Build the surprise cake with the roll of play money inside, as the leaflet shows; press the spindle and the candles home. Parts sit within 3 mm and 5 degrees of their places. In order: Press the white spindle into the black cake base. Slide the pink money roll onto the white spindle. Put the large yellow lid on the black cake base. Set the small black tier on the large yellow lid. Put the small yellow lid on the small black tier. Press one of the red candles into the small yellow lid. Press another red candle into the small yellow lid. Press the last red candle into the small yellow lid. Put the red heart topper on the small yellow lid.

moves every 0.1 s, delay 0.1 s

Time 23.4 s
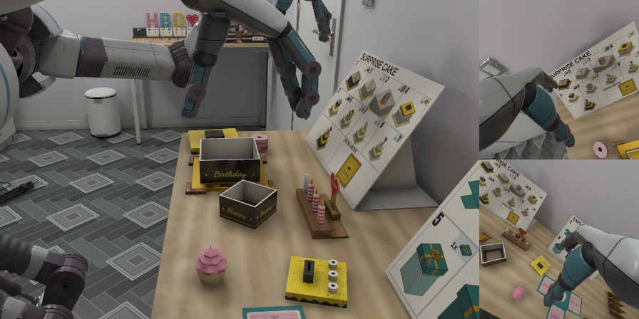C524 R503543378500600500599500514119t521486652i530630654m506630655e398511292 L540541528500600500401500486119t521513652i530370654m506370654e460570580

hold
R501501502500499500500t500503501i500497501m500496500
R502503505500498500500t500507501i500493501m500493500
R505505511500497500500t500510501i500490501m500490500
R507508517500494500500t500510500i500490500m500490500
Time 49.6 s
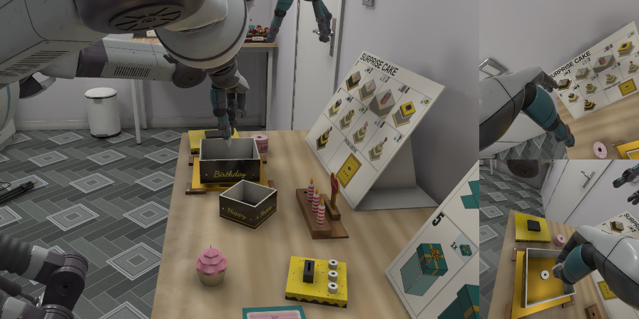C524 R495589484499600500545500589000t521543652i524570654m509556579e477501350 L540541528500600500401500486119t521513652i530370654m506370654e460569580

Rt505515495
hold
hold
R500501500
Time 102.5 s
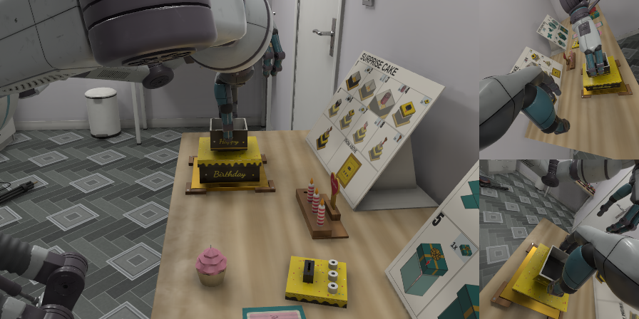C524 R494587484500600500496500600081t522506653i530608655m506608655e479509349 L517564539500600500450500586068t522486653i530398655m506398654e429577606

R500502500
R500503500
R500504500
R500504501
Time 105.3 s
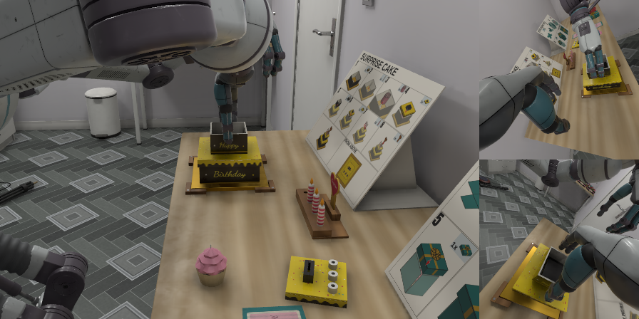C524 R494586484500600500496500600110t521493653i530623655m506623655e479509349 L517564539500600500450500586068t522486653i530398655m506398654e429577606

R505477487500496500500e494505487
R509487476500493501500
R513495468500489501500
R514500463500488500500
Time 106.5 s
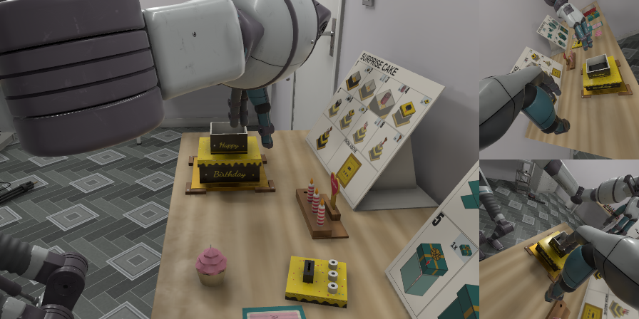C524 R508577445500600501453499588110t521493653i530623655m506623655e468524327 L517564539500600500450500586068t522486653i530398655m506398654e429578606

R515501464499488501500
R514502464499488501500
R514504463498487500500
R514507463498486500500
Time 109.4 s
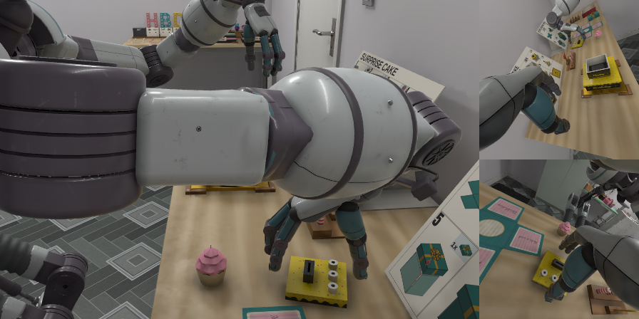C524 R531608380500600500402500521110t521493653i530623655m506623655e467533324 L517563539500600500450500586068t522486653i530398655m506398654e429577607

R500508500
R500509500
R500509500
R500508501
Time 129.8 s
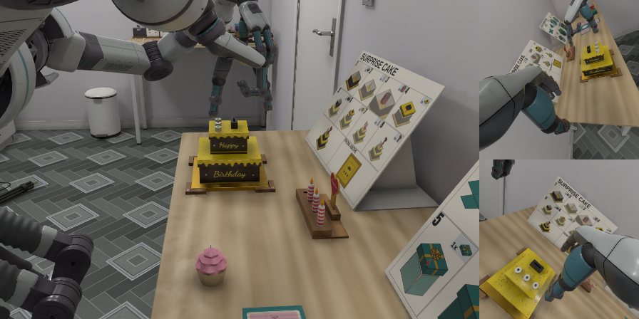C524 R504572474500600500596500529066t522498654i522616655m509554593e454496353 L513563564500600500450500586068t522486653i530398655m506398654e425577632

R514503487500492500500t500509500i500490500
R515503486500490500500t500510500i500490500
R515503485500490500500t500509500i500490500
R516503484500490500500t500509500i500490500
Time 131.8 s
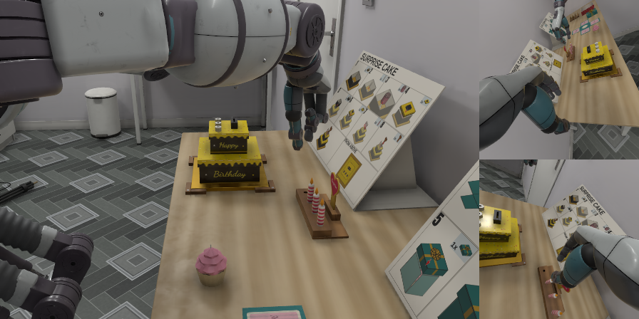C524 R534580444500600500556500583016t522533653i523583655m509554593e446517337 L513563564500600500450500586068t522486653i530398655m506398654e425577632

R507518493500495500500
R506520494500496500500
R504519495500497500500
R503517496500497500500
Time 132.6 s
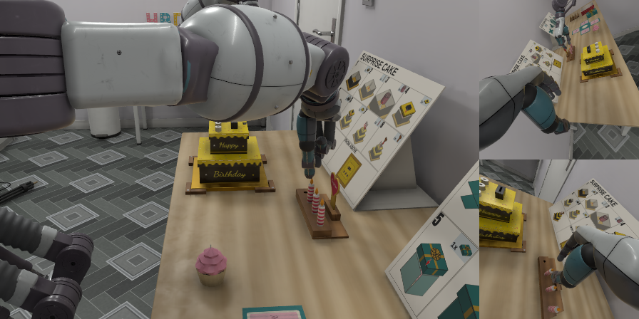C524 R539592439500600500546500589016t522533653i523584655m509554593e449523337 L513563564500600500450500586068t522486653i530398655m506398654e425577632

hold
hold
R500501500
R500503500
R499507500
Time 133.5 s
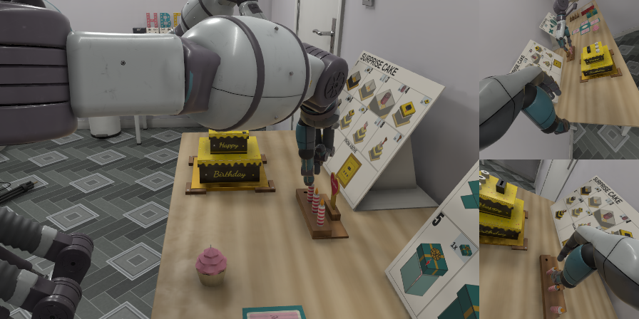C524 R539597440500600500546500589016t522533653i523584655m509554593e449525337 L513563564500600500450500586068t522486653i530398655m506398654e425577632

R500514500
R499513499
R499511499
R500508499
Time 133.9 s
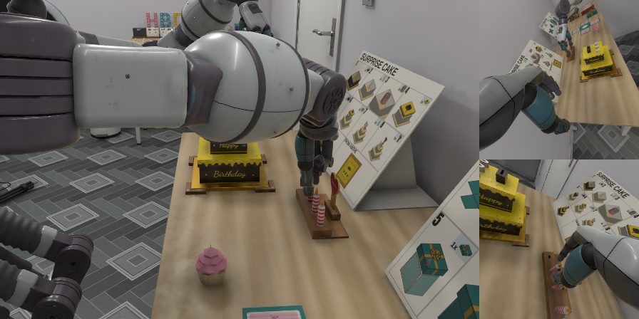C524 R539603439500600500546500589016t522533653i523584655m509554593e450527337 L513564564500600500450500586068t522486653i530398655m506398654e425576632

R500505500
hold
hold
hold
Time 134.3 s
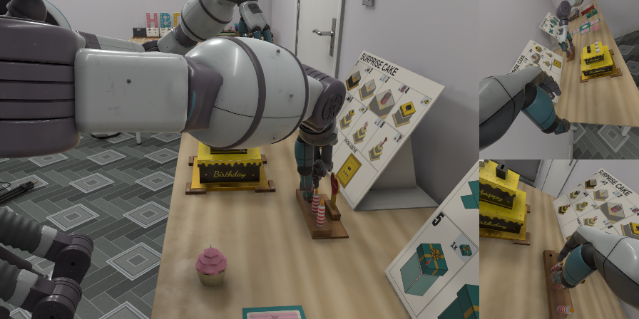C524 R538604439500600500546500589016t522533653i523584655m509554593e450528337 L513563564500600500450500586068t522486653i530398655m506398654e425576632

Rt500504500i500497500
Rt499505500i500496500
Ri500496500
Rt500504500i501496500
Rt500504500i500496500
Rt500504500i500496500
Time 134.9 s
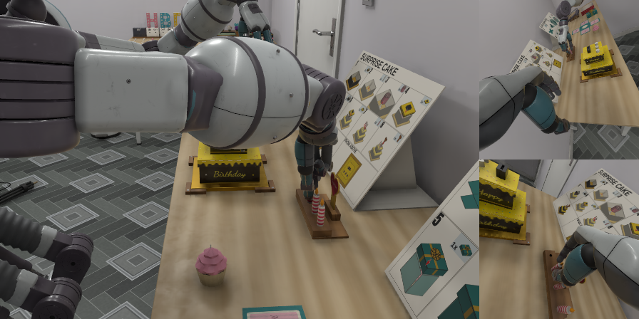C524 R538604439500600500546500589008t521538653i523579655m509554593e450527337 L513563564500600500450500586068t522486653i530398655m506398654e425576632

Rt500504500i500496500
Rt500504500i501496500
Rt500504500i501495500
Rt500505500i501495500
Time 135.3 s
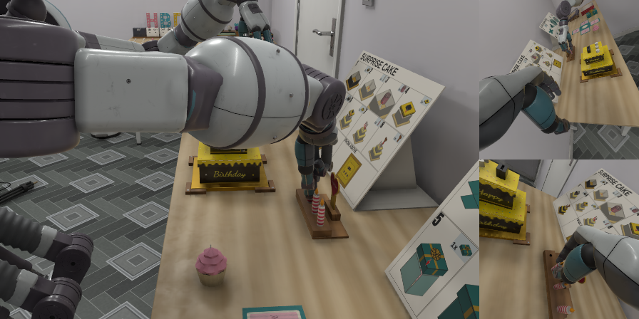C524 R538604439500600500546500589001t521543653i524574655m509554593e450527337 L513563564500600500450500586068t522486653i530398655m506398654e425576632

Rt500505498i500495498m500500499
Rt501511496i501490496m500500496
Rt502516494i503485494
Rm500500496
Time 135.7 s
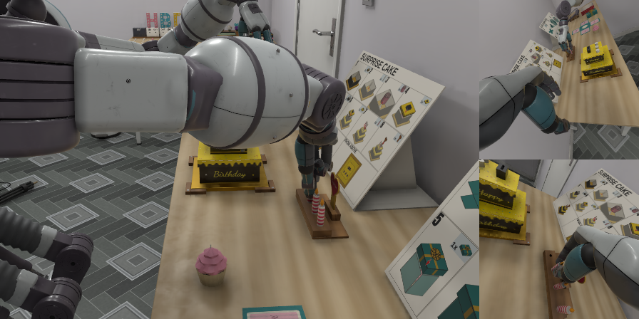C524 R538604439500600500546500589000t521545653i524572655m509554591e450527337 L513563564500600500450500586068t522486653i530398655m506398654e425576632

Rm500500496
Rm500500496
Rm500500496
hold
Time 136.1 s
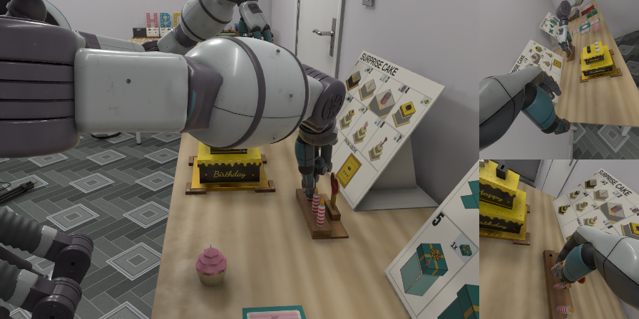C524 R538604439500600500546500589000t521546653i525572655m509555586e450527337 L513563564500600500450500586068t522486653i530398655m506398654e425576632

Ri501485495m500500496
hold
R500498500m500500497
R500496500m500501498
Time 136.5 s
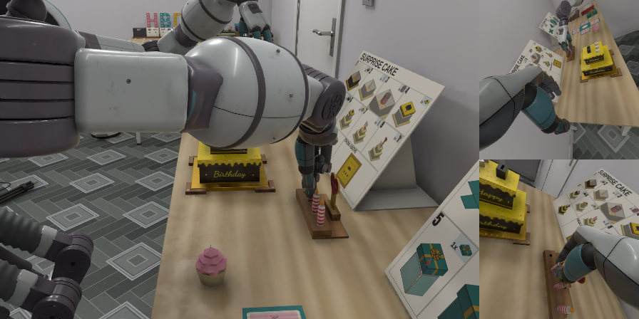C524 R538604439500600500546500589000t521546653i524572655m509555581e450527337 L513563564500600500450500586068t522486653i530398655m506398654e425576632

R500494500
R500492500
R500490500
R500490500
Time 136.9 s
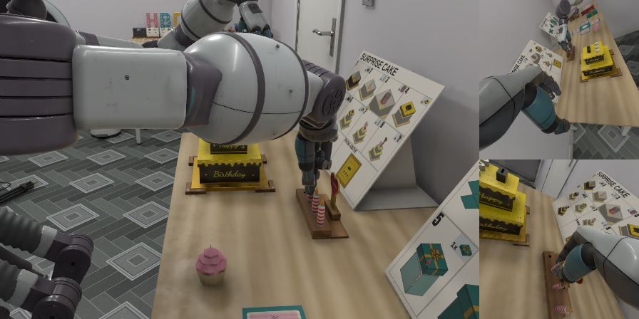C524 R538602439500600500546500589000t521546653i524572655m509556579e450527337 L513564564500600500450500586068t522486653i530398655m506398654e425576632

R500491500
R500488500
R500482500
R499476501
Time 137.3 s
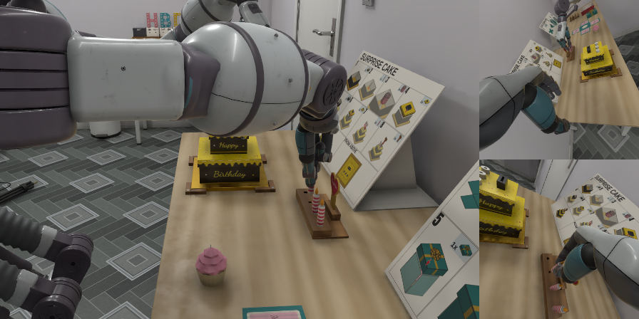C524 R538598439500600500546500589000t521546653i524572655m509556579e449525337 L513564564500600500450500586068t522486653i530398655m506398654e425576632

R496473503
R492474507e497494499
R488476513500501500500
R484479516
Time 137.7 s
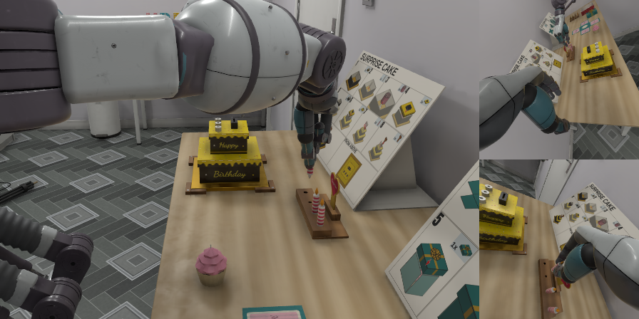C524 R537587441500600500546500589000t521546653i524572655m509556579e448522337 L513563564500600500450500586068t522486653i530398655m506398654e425576632

R482480518500501500500
R482480518500501500500t504514495m500500499
R482480519500501501500
R482480518500501501500
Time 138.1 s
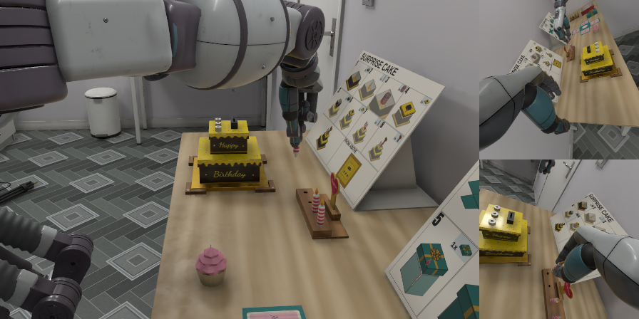C524 R530578448501600500547500588000t521546653i524572655m509556579e447518337 L513564564500600500450500586068t522486653i530398655m506398654e425576632

R483480518
R482483519500501500500
R480487521
R478492522500501500500e502493504
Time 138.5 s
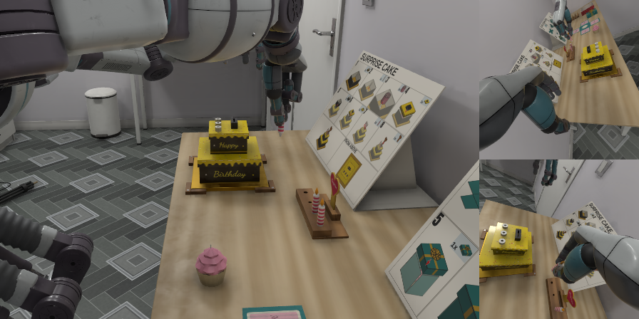C524 R522570456500600500549500587000t522545652i524572655m509556578e447512339 L513564564500600500450500586068t522486653i530398655m506398654e425576632

R478495522500501500500
R478497522
R478496523501501500500
R477497524
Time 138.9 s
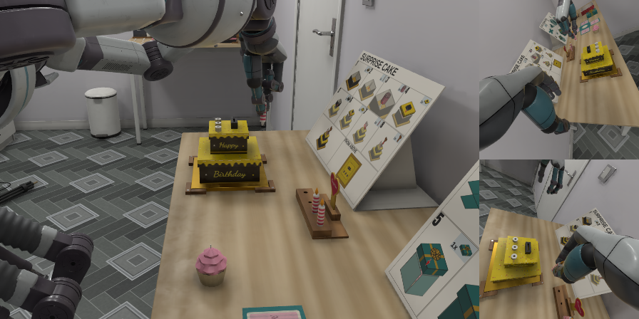C524 R513568465500600499550500587000t522545652i524572655m509556578e448509341 L513563564500600500450500586068t522486653i530398655m506398654e425576632

R477497523500501501500
R477497522500502501500
R478497523
R477497523501501500500e506489511
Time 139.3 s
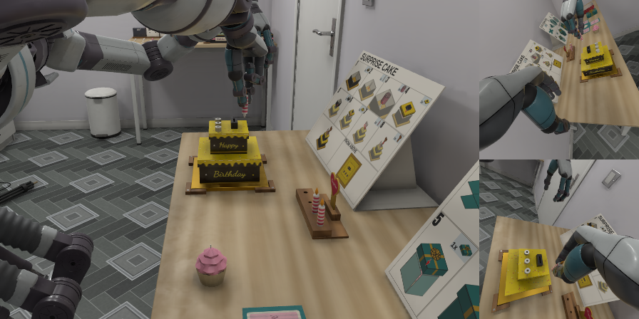C524 R504566475500600500552500586000t522545652i524572655m509556578e450503346 L513564564500600500450500586068t522486653i530398655m506398654e425576632

R478497523e507489513
R478498523500501500500e508488515
R480500524e510487518
R484505521
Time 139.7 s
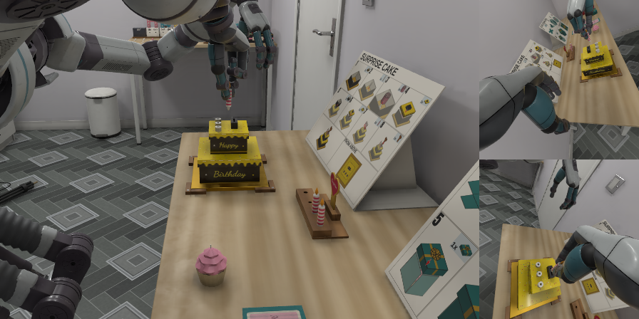C524 R494565485500600500553500585000t522545652i524572655m509556578e453497351 L513564564500600500450500587068t522486653i530398655m506398654e425577632

R490512514
R495515507
R499512502
R500507500
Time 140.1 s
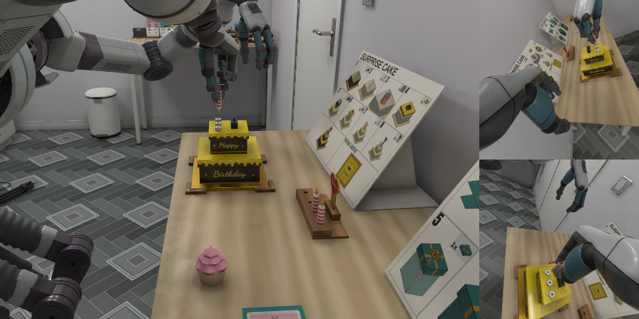C524 R489569491500600500553500585000t522545652i524572655m509556578e457495357 L513564564500600500450500586068t522486653i530398655m506398654e425576632

hold
hold
hold
hold
R499501499501500499500
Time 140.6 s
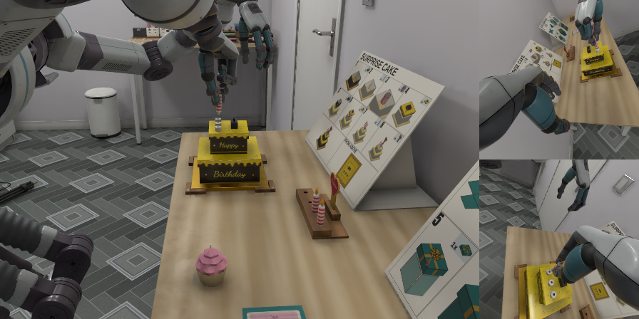C524 R489571491500600500553500585000t522545652i524572655m509556578e457495357 L513563564500600500450500586068t522486653i530398655m506398654e425576632

hold
R498502499501500499500
R498503500502500499500t502514496i503484494
R498503499503500499500
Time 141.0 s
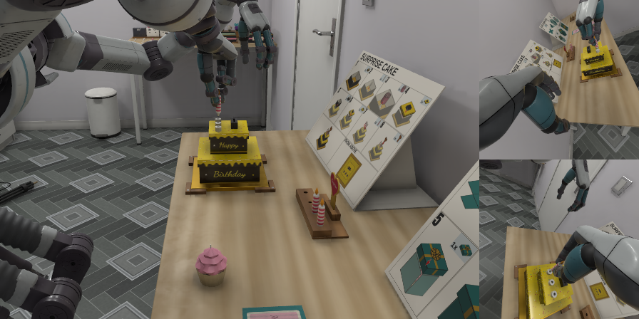C524 R489572491501600501553498585000t522545652i524572655m509556578e457496356 L513563564500600500450500586068t522486653i530398655m506398654e425576632

R499503499502500499500
R499503499502500499500
R499502500501500499500
R499501500501500499500
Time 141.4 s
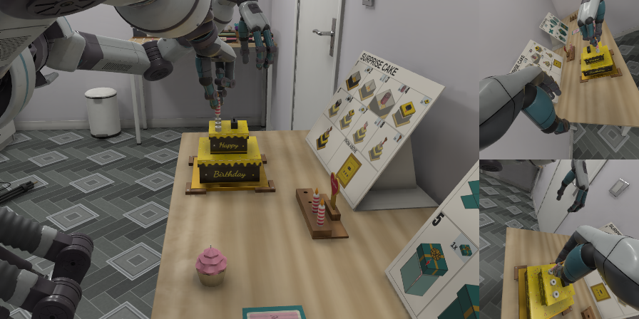C524 R488573491503600505553494585000t522545653i525571654m509556578e456498354 L513563564500600500450500586068t522486653i530398655m506398654e425576632

hold
hold
hold
R501500499
R502500499
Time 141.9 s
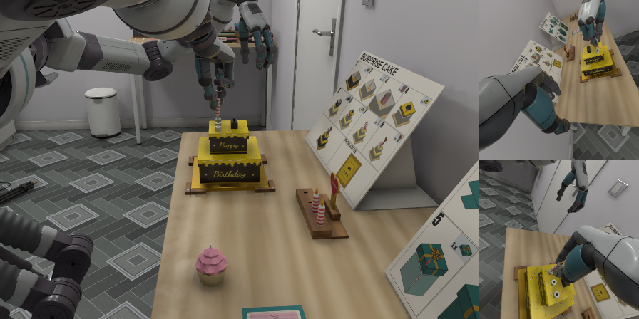C524 R488573491503600505553494585000t522545653i525571654m509556578e456498354 L513563564500600500450500586068t522486653i530398655m506398654e425576632

hold
hold
R500501500
hold
R500502500
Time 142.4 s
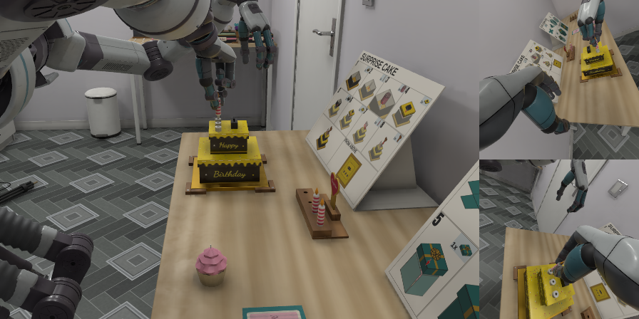C524 R489573491503600505553494585000t522545653i525571654m509556578e456498353 L513563564500600500450500586068t522486653i530398655m506398654e425576632

R500502500
R499502500
hold
R500501500
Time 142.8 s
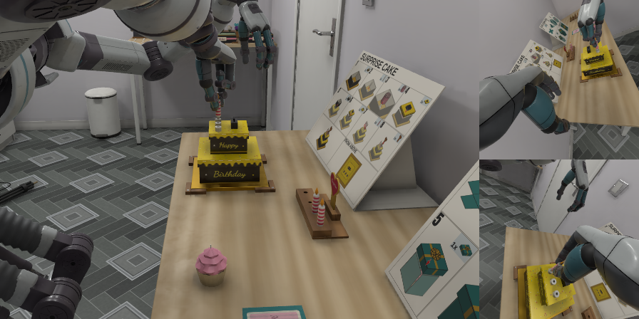C524 R489574491503600505553494585000t522545653i525571654m509556578e456499353 L513564564500600500450500586068t522486653i530398655m506398654e425576632

hold
hold
hold
Rt503518494i502483493
R500501500i502482493
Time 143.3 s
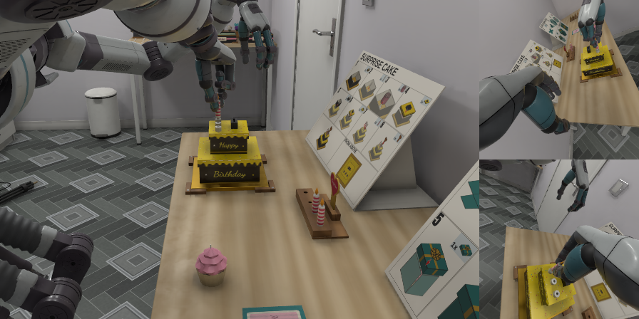C524 R489574491503600505553494585000t522545653i525571654m509556578e456499353 L513563564500600500450500586068t522486653i530398655m506398654e425576632

R500502500i503482493
R500502500
R500502500
R499502500
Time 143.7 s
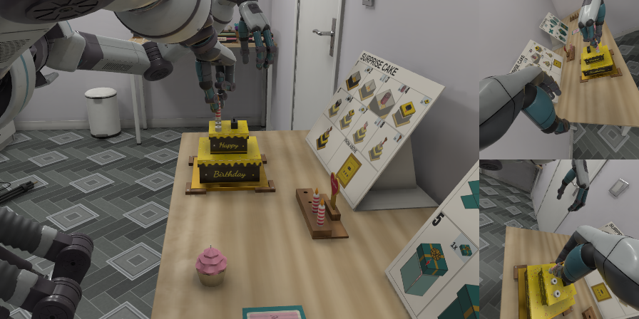C524 R489575491503600505553494585000t522545653i524571654m509556578e456499354 L513564564500600500450500586068t522486653i530398655m506398654e425576632

R499503500
R500502500
R501503500
R500503500
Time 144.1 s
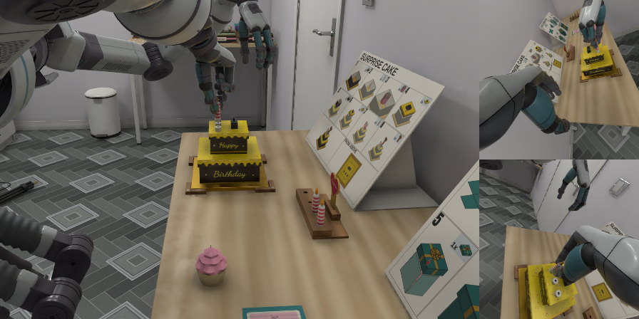C524 R489576491503600505553494585000t522545653i524571654m509556578e456499354 L513563564500600500450500586068t522486653i530398655m506398654e425576632

R500503500
R500504500
Re502505499
R500505500
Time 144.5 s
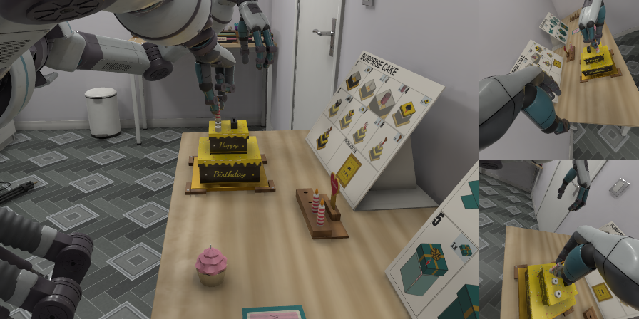C524 R488576491504600505553494585000t522545653i524571654m509556578e456499354 L513563564500600500450500586068t522486653i530398655m506398654e425576632

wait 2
R500504500
hold
R500503500
R500502500
R500501500
R500500500
R500499500
R500498500
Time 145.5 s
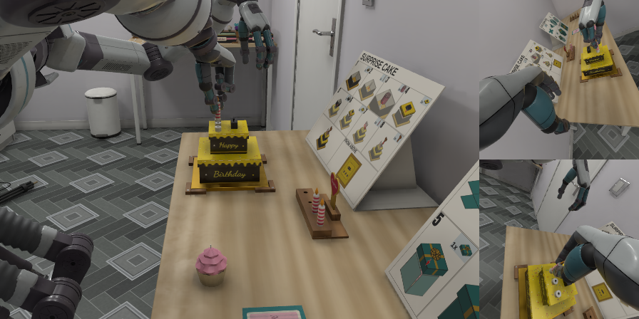C524 R488576491503600505553494585000t521545653i524571654m509556578e457500354 L513564564500600500450500586068t522486653i530398655m506398654e425577632

hold
R500498500
hold
hold
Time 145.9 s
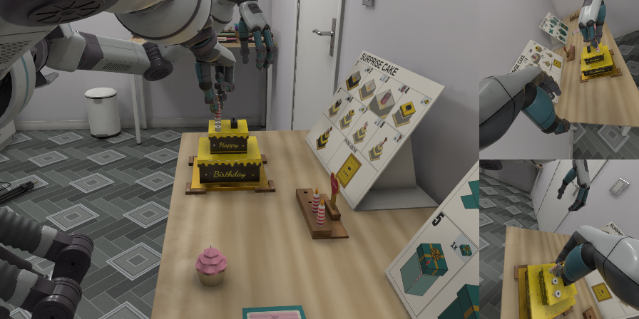C524 R488575491503600505553494585000t522545653i524571654m509556578e456500353 L513563564500600500450500586068t522486653i530398655m506398654e425576632

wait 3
R500501500
R500502500
R500502500
hold
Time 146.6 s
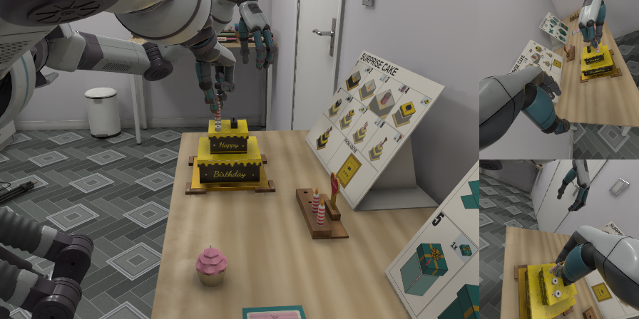C524 R488575491503600505553494585000t522545653i524571654m509556578e456500353 L513563564500600500450500586068t522486653i530398655m506398654e425576632

R500501500
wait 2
Rt503514495i502487495
Rt501505499i501495499
Rt500499500i500501500
hold
Rt500499500
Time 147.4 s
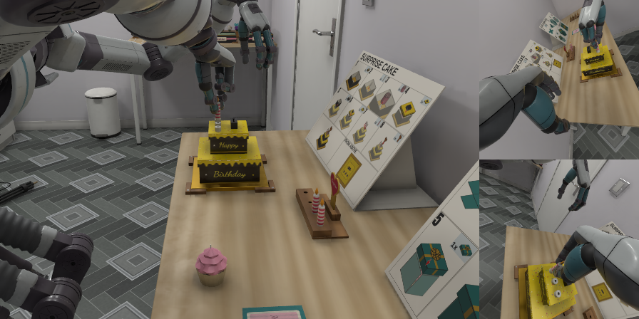C524 R488576491503600505553494585000t521544653i524573655m509556578e457500354 L513563564500600500450500586068t522486653i530398655m506398654e425576632

Rt500499500i500500499
Rt500497500i499502500
Rt501492500i499508500m500499503
Rt500490500i498510500m500500505
Rt500493500i499507500m500499510
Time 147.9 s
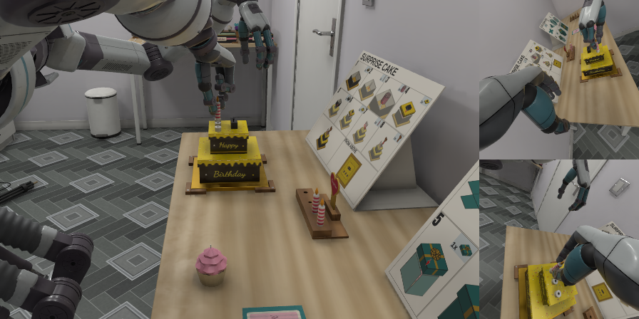C524 R488576491503600505553494585008t522538653i523578654m509555580e457500354 L513563564500600500450500586068t522486653i530398655m506398654e425576632

hold
Rm499501505
Rm500500503
Rm500500503
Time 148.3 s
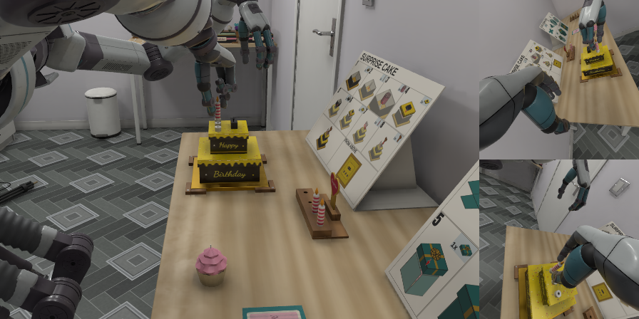C524 R488576491503600505553494585016t521533653i523583654m509555589e457500354 L513563564500600500450500586068t522486653i530398655m506398654e425576632

hold
Rm500500502
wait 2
R500497500
R500492500
R500484500
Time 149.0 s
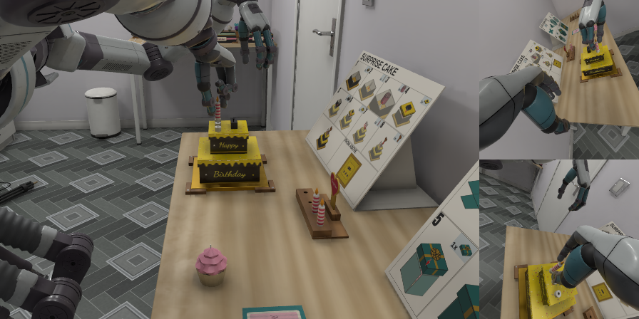C524 R488575491503600505553494585015t521533653i523583654m509554592e456500353 L513564564500600500450500586068t522486653i530398655m506398654e425577632

R500478500
R500472500e493491498
R501471498500499500500e492493497
R507477492500496500500e492501492
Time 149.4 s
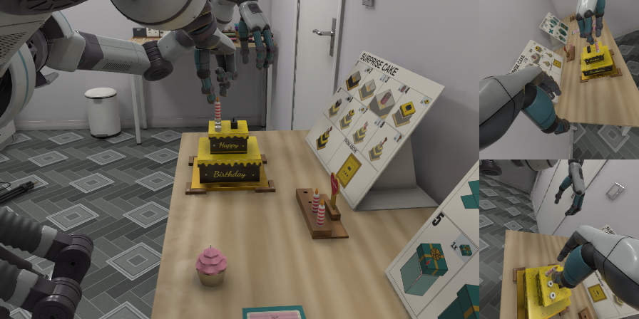C524 R489567491504600505553494585015t521533653i523583654m509554592e454496353 L513563564500600500450500586068t522486653i530398655m506398654e425576632

R513487485499492500500e494511488
R518496479499488501500
R522501476499486501500
R523503475499486500500
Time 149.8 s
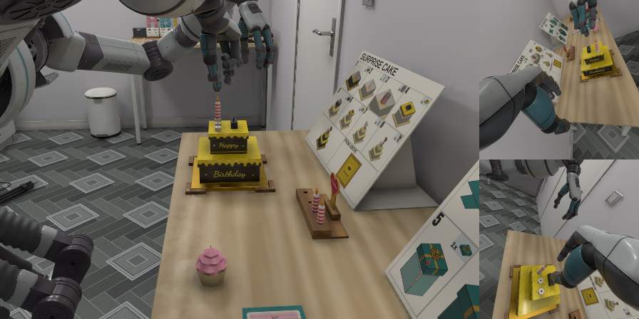C524 R493560485503600505544494590015t521533653i523583654m509554592e451500348 L513563564500600500450500586068t522486653i530398655m506398654e425577632

R523504476499486500500
R523503476499486500500
R522503476499485500500
R522503475499485500500
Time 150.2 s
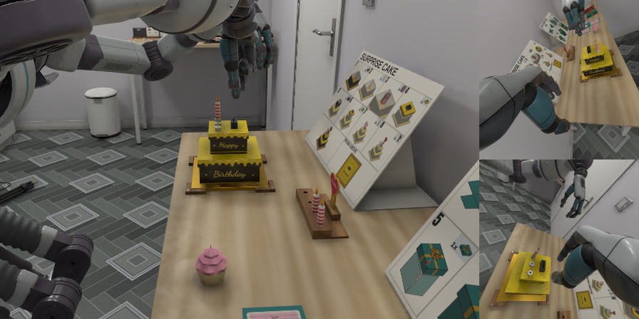C524 R502561475502600504524495597015t521533653i523583654m509554592e451509343 L513563564500600500450500586068t522486653i530398655m506398654e425577632

R522504475499486500500
R522504475499486501500e507515501
R522504474498486500500e507515501
R522508474498486500500e508513503
